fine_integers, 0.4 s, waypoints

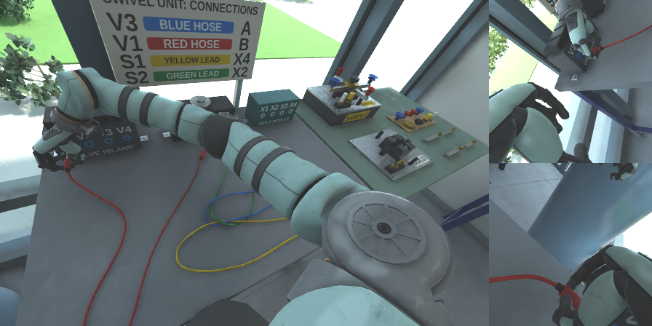R 634 -6 41, -9 2 -100, 28 96 0, 2, tips 15 28 90, 15 47 92, 5 38 52. L 624 217 130, 0 0 -100, -56 83 0, 22, tips 14 -15 91, 13 -64 92, 6 -37 62. Base. Head -44 39. Camera 174 -59 458, 40 -55 -74, -68 -72 16
63367,-592,4142,-4379,-30218,-181,191,1457,2800,9026,1533,4713,9237,539,3789,5227,62370,21695,13002,-9103,30042,48,2230,1372,-1515,9076,1345,-6358,9151,561,-3651,6214,0,0,0,-7733,6773

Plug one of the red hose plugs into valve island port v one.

63527,-700,4196,-4549,-30280,-249,48,1879,5222,7301,2208,2258,6998,539,3791,5219,62365,21684,13007,-9102,30043,56,2249,1368,-1521,9081,1348,-6364,9147,562,-3652,6225,1,8,1,-7720,6775
